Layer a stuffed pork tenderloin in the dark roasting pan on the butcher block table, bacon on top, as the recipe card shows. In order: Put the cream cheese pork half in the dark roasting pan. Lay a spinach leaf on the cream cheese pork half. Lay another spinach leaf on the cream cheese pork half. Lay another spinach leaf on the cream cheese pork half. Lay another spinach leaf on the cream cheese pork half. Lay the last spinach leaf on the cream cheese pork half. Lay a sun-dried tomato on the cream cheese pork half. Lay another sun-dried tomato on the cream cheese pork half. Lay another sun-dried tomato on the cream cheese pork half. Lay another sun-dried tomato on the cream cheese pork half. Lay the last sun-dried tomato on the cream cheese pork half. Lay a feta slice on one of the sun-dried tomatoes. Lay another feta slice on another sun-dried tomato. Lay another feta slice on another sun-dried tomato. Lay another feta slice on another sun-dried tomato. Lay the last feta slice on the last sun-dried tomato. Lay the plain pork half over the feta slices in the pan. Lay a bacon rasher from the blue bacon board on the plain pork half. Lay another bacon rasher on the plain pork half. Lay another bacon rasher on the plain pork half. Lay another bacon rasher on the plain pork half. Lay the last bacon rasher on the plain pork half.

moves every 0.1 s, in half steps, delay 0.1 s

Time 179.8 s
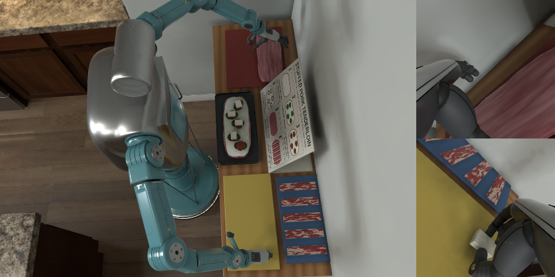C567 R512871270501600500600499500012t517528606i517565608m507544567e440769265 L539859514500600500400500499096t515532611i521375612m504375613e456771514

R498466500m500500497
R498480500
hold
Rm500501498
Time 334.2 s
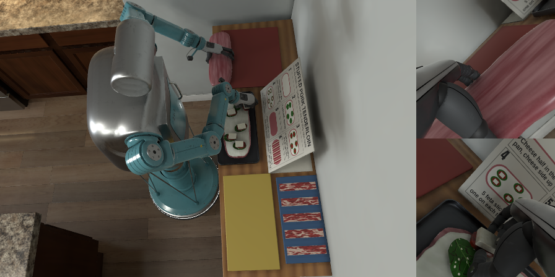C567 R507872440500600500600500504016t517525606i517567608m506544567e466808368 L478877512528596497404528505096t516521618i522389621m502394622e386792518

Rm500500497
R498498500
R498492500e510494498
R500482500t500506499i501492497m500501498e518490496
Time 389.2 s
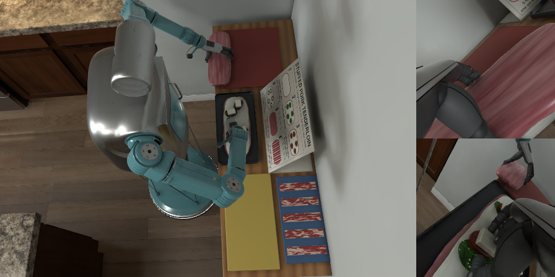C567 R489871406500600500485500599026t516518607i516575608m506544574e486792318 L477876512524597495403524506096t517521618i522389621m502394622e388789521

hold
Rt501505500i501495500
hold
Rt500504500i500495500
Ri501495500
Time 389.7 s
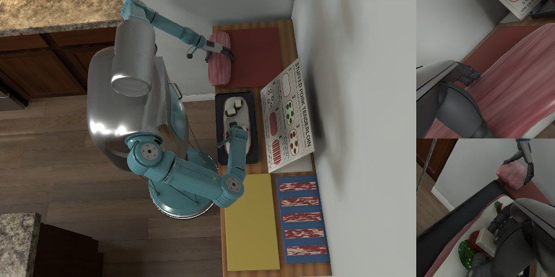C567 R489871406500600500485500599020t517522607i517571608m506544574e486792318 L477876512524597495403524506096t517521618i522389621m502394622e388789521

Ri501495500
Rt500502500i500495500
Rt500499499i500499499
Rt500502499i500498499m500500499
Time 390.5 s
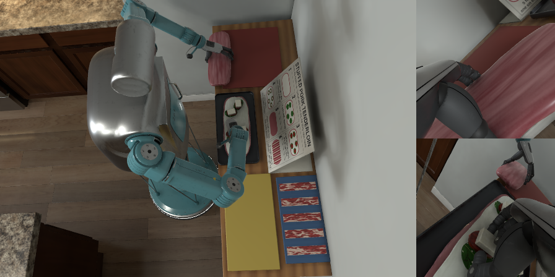C567 R489871406500600500485500599017t517524606i517567608m506544571e486792318 L477876512524597495403524506096t517521618i522389621m502394622e388789521

Rt500504498i501494498m500500497
Rt500505498m500500497
R500500500
R500496500i501493497m500500497
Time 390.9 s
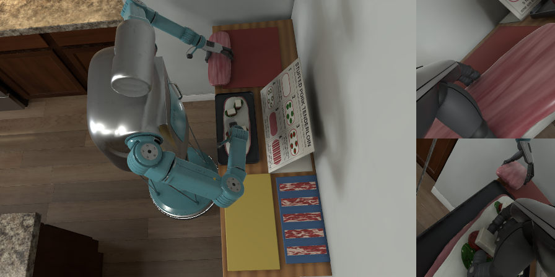C567 R489871406500600500485500599016t517524607i517567608m506544568e486792318 L477876512524597495403524506096t516521618i522389621m502394622e388789521

R500490500
R500484500m500500497
R500480498
R500480498
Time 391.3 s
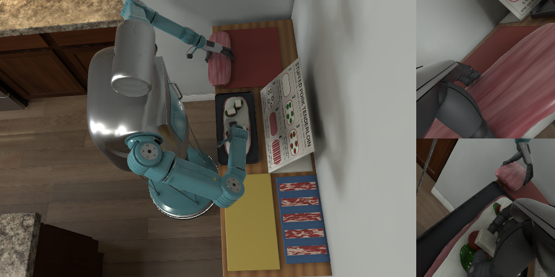C567 R489869406500600500485500599016t518525607i517567608m506544564e486791318 L477876512524597495403524506096t517521618i522389621m502394622e388789521

R500484498m500501499
hold
hold
hold
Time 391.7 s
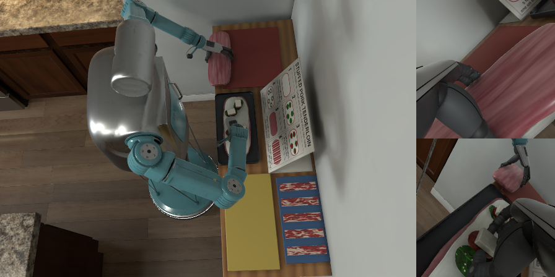C567 R489866405500600500485500599017t518525607i517567608m506545563e486790317 L477876512524597495403524506096t517521618i522389621m502394622e388789521

R504498492500514500500
R508498484500528500500
R510502478500534500500
R510504478500534500500
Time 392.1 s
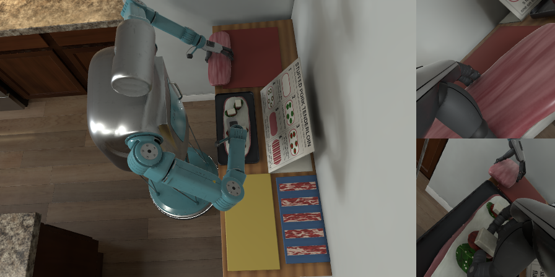C567 R490866403500600500498500600017t518525607i517567608m506545563e484792313 L477876512524597495403524506096t517521618i522389621m502394622e388789521

R506510482500526500500
R504516490500514500500
R502512496500506498500
hold
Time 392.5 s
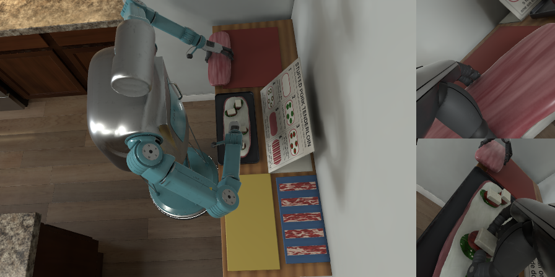C567 R492868400500600500513500599017t518525607i517567608m506545563e480795310 L477876512524597495403524506096t517521618i522389621m502394622e388789521

hold
Rt498504498
hold
R498504498
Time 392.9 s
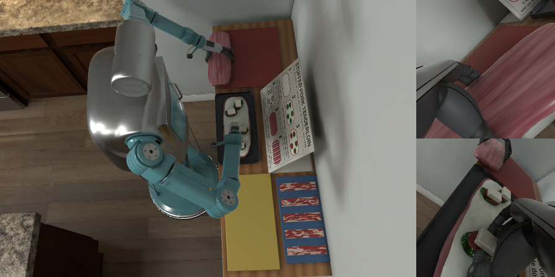C567 R492869400500600500514500599017t517525607i517567608m506545563e480795310 L477876512524597495403524506096t517521618i522389621m502394622e388789521

R498508498
R500510500
hold
R500504500
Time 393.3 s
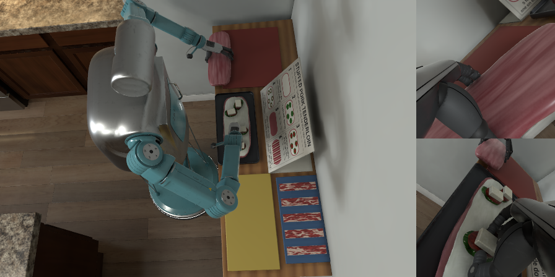C567 R492870400500600500514500599017t517525607i517567608m506545563e480796310 L477876512524597495403524506096t517521618i522389621m502394622e388789521

hold
hold
hold
Rt500502499i501496499 L500500498t499498501i500502501m500506501
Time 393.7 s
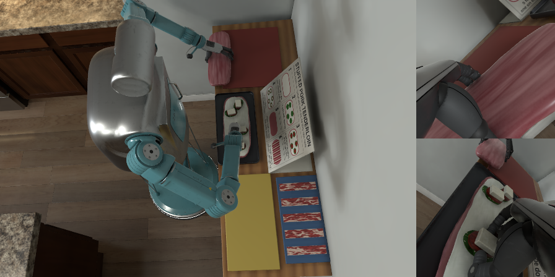C567 R492871400500600500514500599017t517525607i517567608m506545563e480796310 L477876512524597495403524506096t516521618i522389621m502394622e388789521

Rt501500500i500499500 Lt499500500i500500501m500500501
Rt500499500i500501500 L498500500t497501500i500499500m500499500
Rt499498500i499502500 L498500500500500500500t500501499i500499498m500499498
Rt499497500i500503499 Lt505503499i500498498m500499498
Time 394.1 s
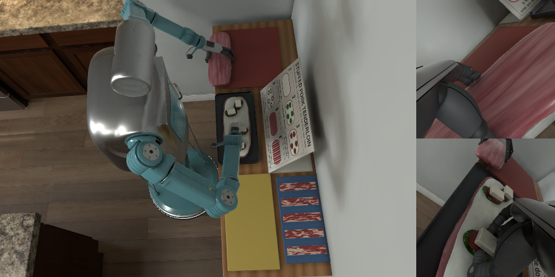C567 R492870400500600500514500599018t517524607i517568608m506545563e480796310 L477876512524597495403525506096t516523617i522387620m502391622e387789520

Rt499495500i499505500m500499502 Lt504502498
Rt500497500m500499506 Lt500501499m500499499
Ri500503500m500498507 Lt497500499
Rm500499507 L500500500
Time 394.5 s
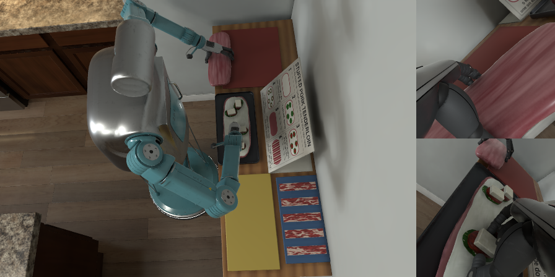C567 R492871400500600500514500599024t516520607i516573608m506543567e480796310 L477876512524597495403525506096t519525616i522385619m502390620e387789521

Rm500500505
R500492500m500501504 Lm501501500
R500478500
R502462498e510476490
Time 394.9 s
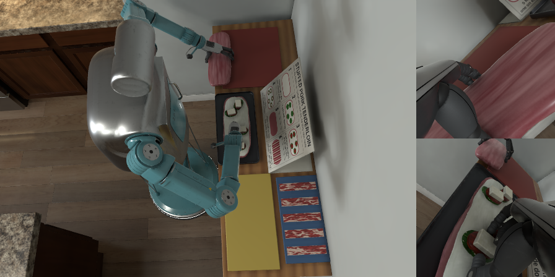C567 R492868400501600500514500599024t517520607i517574608m506543574e480795309 L477876512524597495403524506096t517525615i522385619m502390620e387789521

R500448496t500501500 Lm500501500
R500450486506500498500 L500500500502500500500t499499501
R500468468514502490500 L500502498504498500500
R501482454518504484500 L500502496506496498500
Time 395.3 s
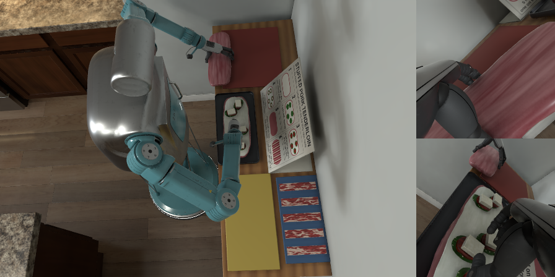C567 R492859397504600504514495599024t517520607i517574608m506544574e479791303 L477876512524597496403524506096t516524616i522385619m502390620e387790520

R499490450520506482500 L500502496506494498500
R499494450522506482500 L500502498506494500500m500501501
R499496450522504482500 L500502500506496500500
R501494450520504482500 L500504498506496498500t501500500
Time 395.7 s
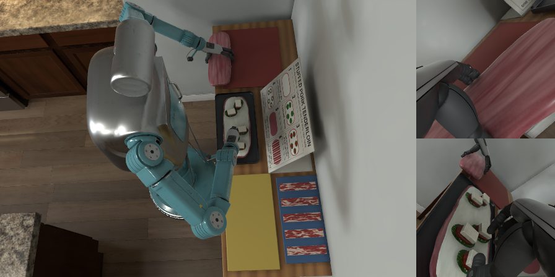C567 R492857387517597519516478596023t517520607i517574608m506544574e467791288 L477877512525597501403525504096t516524616i522385619m502390620e384793517

R501494450520504482500 L500504498506494498500
R501496450522506480500
R499496450522506480500 L500500498502498500500m499502500
R499496450520504482500
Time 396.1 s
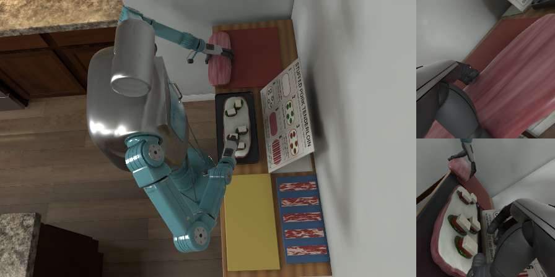C567 R493856377531589533516461591023t517520607i517574608m506544574e452791278 L477877512525597505403525502096t516525616i522385619m502390620e382795515

R501496450520504482500 Lt501499500
R501496450522504482500
R499498450522506482500
R499500450520506480500 Lm500501500
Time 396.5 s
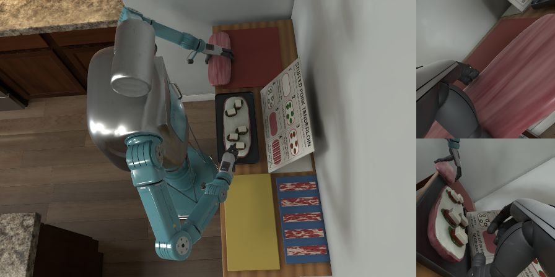C567 R493854367543578545512445583023t517520607i517574608m506544574e438792274 L477877512525597505403525502096t517524616i522385619m501391620e382795514

R501504450520506480500
R501514458522504480500 Lm501502500
R500532472522504482500 Lm501502500
R498542486516504486500
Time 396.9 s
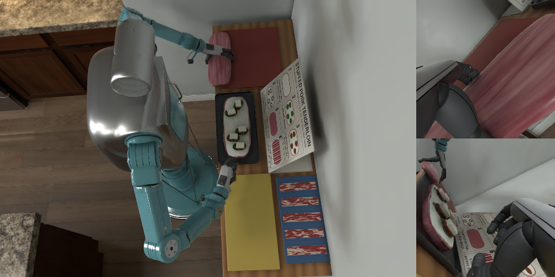C567 R493857358554563555506432573023t517520607i517574608m506544574e430796275 L477877512525597505403525502096t517524616i522385619m502391620e382795514

R498542496508504492500
R500530500 L500500500t500500499
hold
R500502502
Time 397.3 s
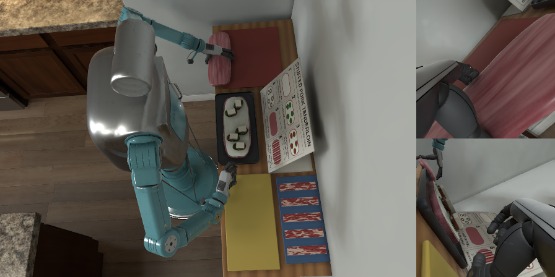C567 R493863358557559557505429570023t517520607i517574608m506544574e429801279 L477877512525597505403525502096t517524615i522385619m502391620e382796514

Lt500501500
hold
Lt500500501i499510504m502508504
Li500514505
Lt500498501i500514504
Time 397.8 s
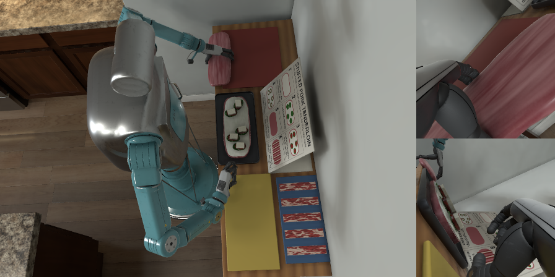C567 R493863358557559556505429570023t517520607i517574608m506544574e429801279 L477877512525597505403525502096t517524616i522388620m502391620e382796514

Li501515504
Li501515504
Li502515504
Lm500505501
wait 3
L498502498500500498500
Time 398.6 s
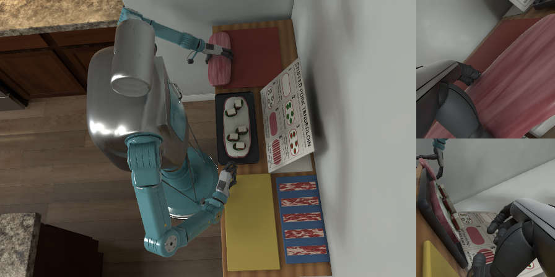C567 R493863358557560556505429570023t517520607i517574608m506544574e429801279 L477876512526596505404526501096t518524616i524392622m504393622e382796514

L496500498500500496500
L498496498500502496500
L500492500500502496500
L500484500
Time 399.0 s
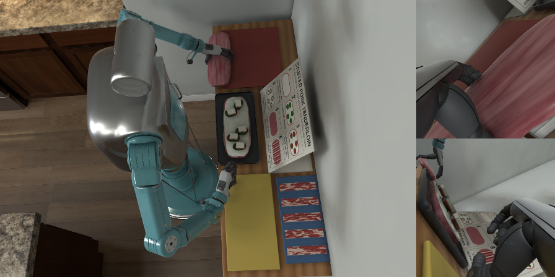C567 R493863358557560556505429570023t517520607i517574608m506544574e429801279 L476876512529596505404529502096t518524616i525392622m504393623e380797512

L500478498
L502474498500500502500
L502468500500500504500
L500476500
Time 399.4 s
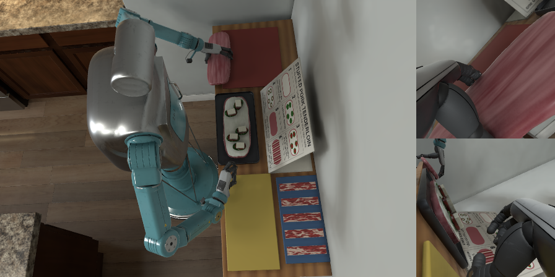C567 R493863358557560556505429570023t517520607i517574608m506544574e429801279 L477872512529596505404529502096t519524616i525392622m504393623e380793515

hold
hold
hold
L508488494502498502500
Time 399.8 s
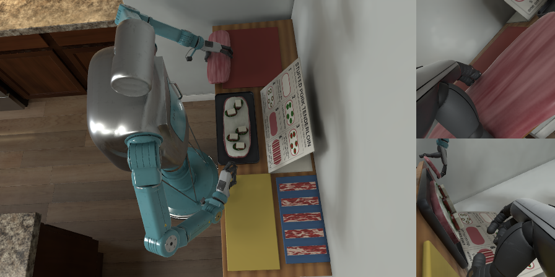C567 R493863358557560556505429570023t517520607i517574608m506544574e429801279 L477871512528596505404528502096t519524616i525392622m504393623e380792515

L518476486502498506500
L530466474502498508500
L535464467502498510500
L537464453502498510500
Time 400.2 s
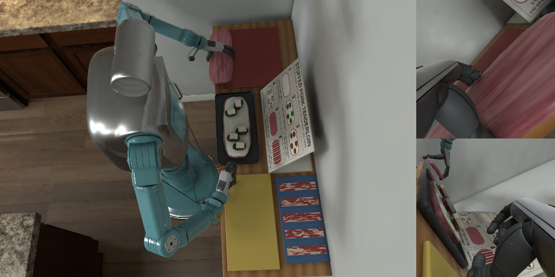C567 R493863358557560556505429570023t517520607i517574608m506544574e429801279 L480867509524597506403524501096t519524616i525392622m504393623e383791517

L537466439502498510500
L533472424502498508500
L527480416502498508500
L525484412502498508500
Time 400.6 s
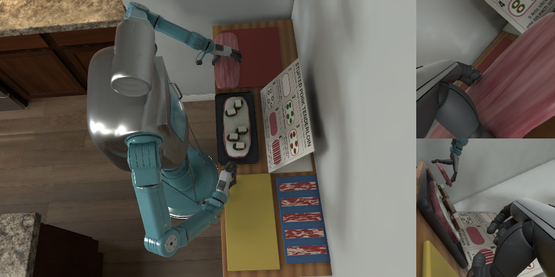C567 R493863358557560556505429570023t517520607i517574608m506544574e429801279 L488861494517598508401517499096t519524616i525392622m504393623e392798516

L525484412500498506500
L521488412500498504500
L515490410500500504500e537556451
L509492410e533552448
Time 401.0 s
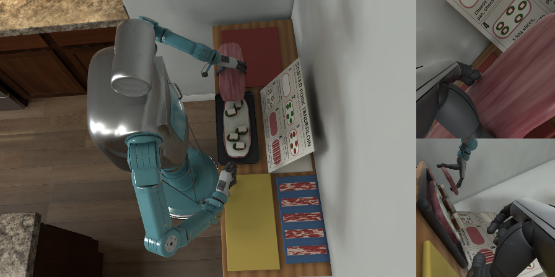C567 R493863358557560556505429570023t517520607i517574608m506544574e429801279 L493859476512599509401512497096t519524616i525392622m504393623e400811506

L507494410e529548442
L505496410e525544436
L503496408e525542432
L503498408e527538430
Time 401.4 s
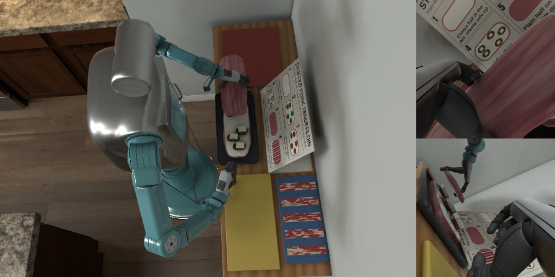C567 R493863358557560556505429570023t517520607i517574608m506544574e429802279 L494858457511599509401512498096t519524616i525392622m504393623e406821493

L505498408e527534428
L505498408e527528426
L505498410e525522426
L503496412e523518428
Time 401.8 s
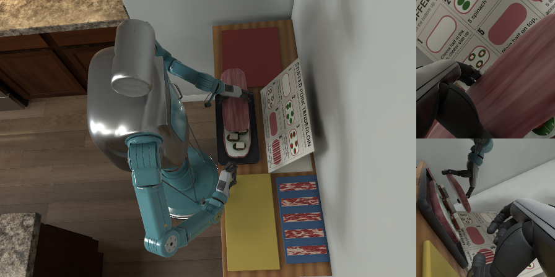C567 R493863358557560556505429570023t517520607i517574608m506544574e429801279 L495859437511599509401512498096t519524616i525392622m504393623e411827477

L503496416e525512434
L501500424500500502500e535506457
L501502436e534502469
L501510454e520502476
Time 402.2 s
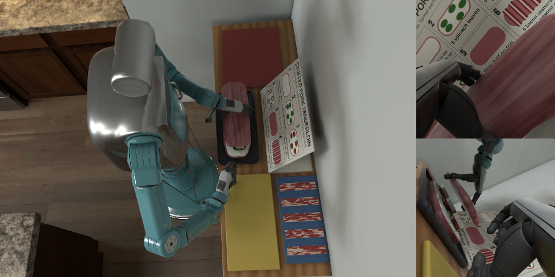C567 R493863358557560556505429570023t517520607i517574608m506544574e429802279 L496859420511599510401511498096t519524616i525392622m504393623e417829467

L500518470
L500520486
L500512494
L500504498
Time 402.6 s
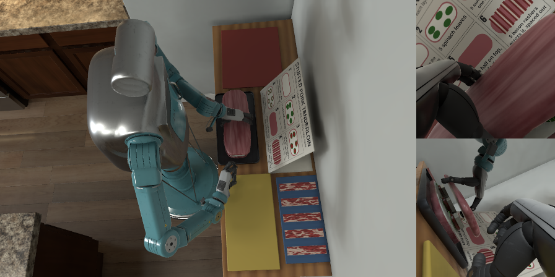C567 R493863358557560556505429570023t517520607i517574608m506544574e429802279 L496864415510599510401511498096t519524616i525392622m504393623e418829464

hold
L498498500
hold
hold
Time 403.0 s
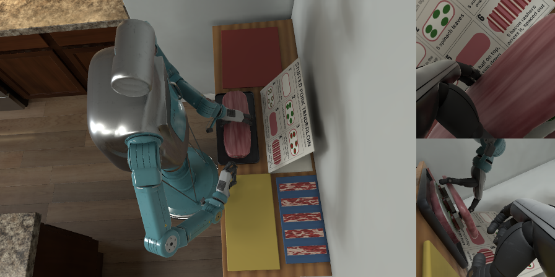C567 R493863358557560556505429570023t517520607i517574608m506544574e429802279 L496864415511599509401511498096t519524616i525392622m504393623e418829464

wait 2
L500498500498500500500
hold
L500500500
L498500500498500502500
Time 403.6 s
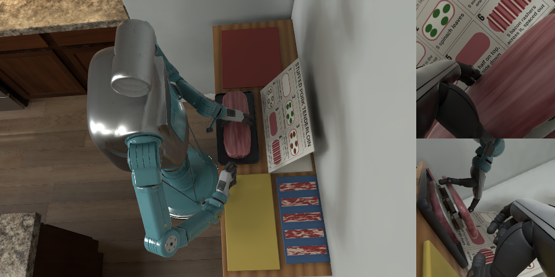C567 R493863358557560556505429570023t517520607i517574608m506544574e429802279 L496865415511599508401511498096t519524616i525392622m504393623e418829464

L498500500
L500498500
L500500500
hold
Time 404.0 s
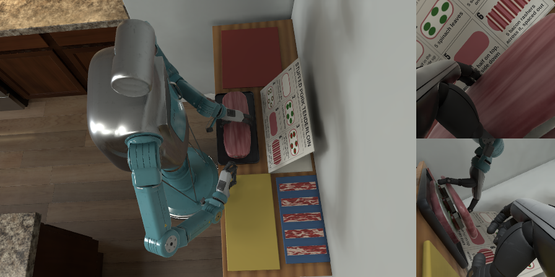C567 R493863358557560556505429570023t517520607i517574608m506544574e429802279 L496865415510599508401510498096t519524616i525392622m504393623e417829464

hold
hold
L500498500
L500500500
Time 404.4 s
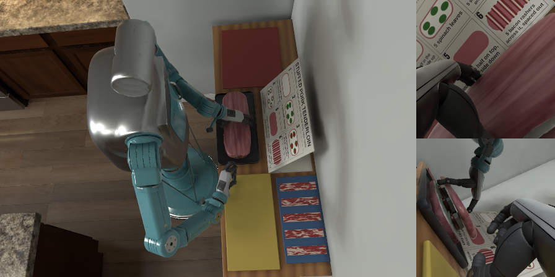C567 R493863358557560556505429570023t517520607i517574608m506544574e429802279 L496866415510599508401510498096t519524616i525392622m504393623e417829464

L498500500
L498500500498500502500
L498500500
L500500500
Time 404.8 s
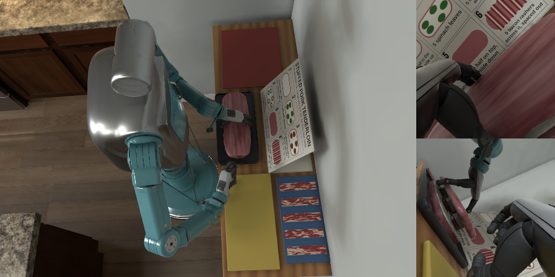C567 R493863358557560556505429570023t517520607i517574608m506544574e429802279 L496866415509599507400509497096t519524616i525392622m504393623e417829465

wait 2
L500504500t499499500i500507502m500502500
Lt501500500i500500501m500500501
Lt500501499i500499499m500499499
Lt498502499i500500499m500499499
Lt498503498i500499498m500499498
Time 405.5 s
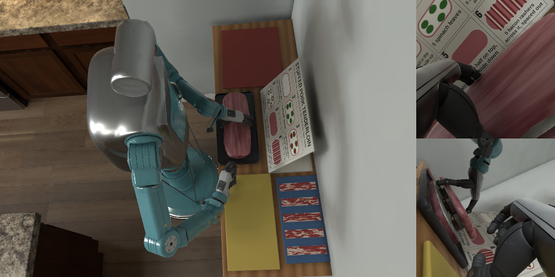C567 R493863358557560556505429570023t517520607i517574608m506544574e429802279 L496867415509599507400509497096t519525615i525389621m504391622e417829465

Lt499503498i500498499m500498498
Lt499509492i499488492m500486491
Li497485490m500485491
Lt499503496i497489492m500487492
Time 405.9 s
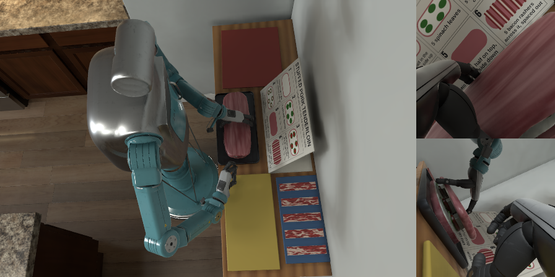C567 R493863358557560556505429570023t517520607i517574608m506544574e429802279 L496867415509599507400509497096t517533610i525382616m504382616e417829465

Lt499498501i498496497m500494497
Lt499498502
Li499500500
Lt499500501
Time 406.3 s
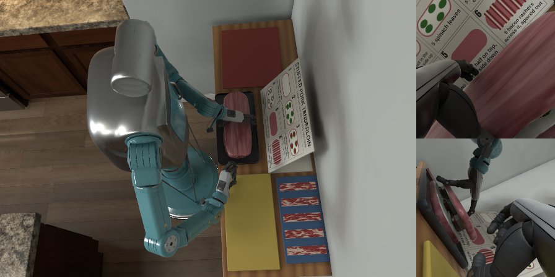C567 R493863358557560556505429570023t517520607i517574608m506544574e429802279 L496867415509599507400509497096t515533610i521375610m504373611e417829465

hold
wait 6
R504486486500508508500 L498496500
R508470472498516514500 L498492500
R513462462496522518500 L498486500
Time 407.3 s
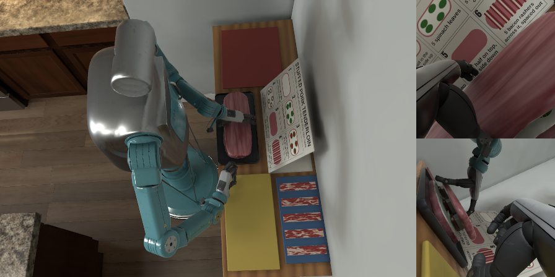C567 R494861356557562554510429570023t517520607i517574608m506544574e428798276 L496866415509599507400509497096t515533610i521375610m504373611e417829465

R519462460496524520500 L498478500
R525470456498526522500 L498462498
R531478454498526522500 L500446500
R535488453496526522500 L502434518
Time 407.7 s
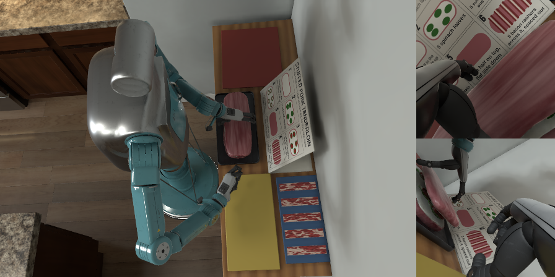C567 R498854346555572542533435568023t517520607i517574608m506544574e424790271 L495860415509599507400509498096t515533610i521375610m504373611e418829464

R539494453496526522500 L501432542e516494526
R541496455496526522500 L501456576500500502500e503490558
R543496455496526522500 L500482604498498504500
R541496455496526522500 L500496618
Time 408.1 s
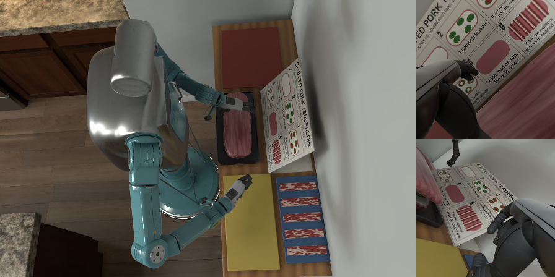C567 R506853336549582530556444562023t517520607i517574608m506544574e422789270 L496849426508599506400508497096t515533610i521375610m504373611e418827474

R539496455496526520500 L502496618498500504500
R539496455496526520500 L502498616498500504500
R541498455496526522500 L502496616
R543496455496526522500 L500496618498500502500e471450590
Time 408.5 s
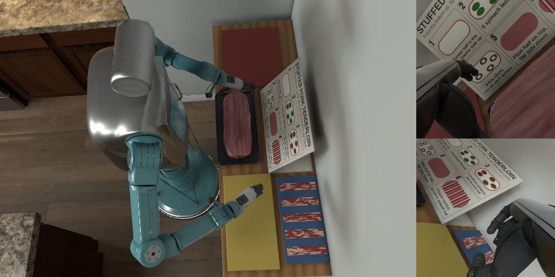C567 R513853327541589520572454552023t517520607i517574608m506544574e420791271 L496848448506600505400506497096t515533610i521375610m504373611e413823489

R543496453496526522500 L500494616498500504500e473444588
R543496453496526522500 L502496616498498504500
R543496453496526522500 L502498614498498504500
R541498453496526522500 L502498614498500504500
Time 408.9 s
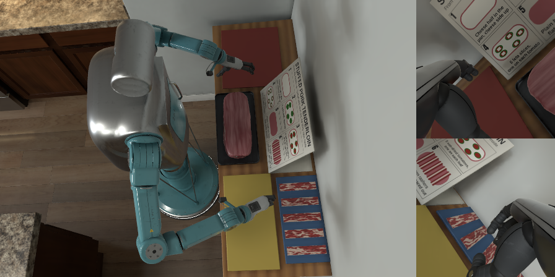C567 R522852317529595511587469538023t517520607i517574608m506544574e423797275 L496847473504600503400504497096t515533610i521375610m504373611e407812507

R541498453496526522500 L500498614498500502500
R543500453496526522500 L500498608498500502500
R543500453494526522500 L501498598498500502500
R543504453494526522500 L503496580
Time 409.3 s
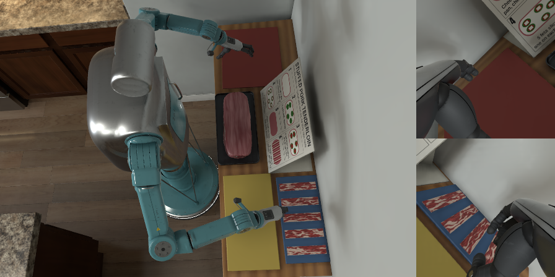C567 R531852305512599504597487519023t517520607i517574608m506544574e435800278 L496847499501600501400501497096t515533610i521375610m504373611e401795520

R545508449496524520500 L501498560500498502500
R551516437498516512500 L500500532
R557526423498508506500 L500500510
R557534421 L500500500500500500500
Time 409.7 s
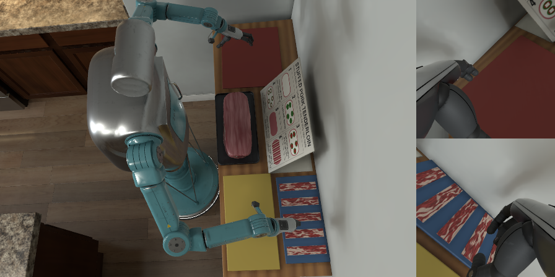C567 R539854295501600501600499505023t517520607i517574608m506544574e444800281 L496847510500600500400500496096t515533610i521375610m504373611e401791522

R553536427
R543534441 L500500500
R533526454
R518514474
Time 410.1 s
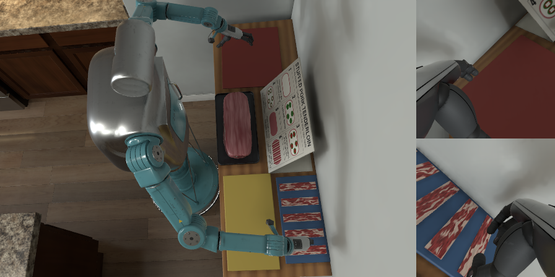C567 R551862278499600501600501504023t517520607i517574608m506544574e460799289 L496846510500600500400500496096t515533610i521375610m504373611e401791522

hold
R500500498
hold
hold
